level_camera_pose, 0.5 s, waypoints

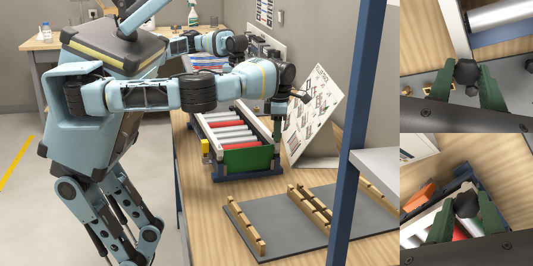R 236 539 1185, 0 100 0, -15 0 -99, 31. L 142 539 1626, 0 100 0, -96 0 28, 31. Base. Camera 682, -1 41 91, 100 2 0
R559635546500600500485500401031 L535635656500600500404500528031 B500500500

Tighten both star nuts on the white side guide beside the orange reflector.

R559634546500600500405500469021 L535635656500600500482500598021
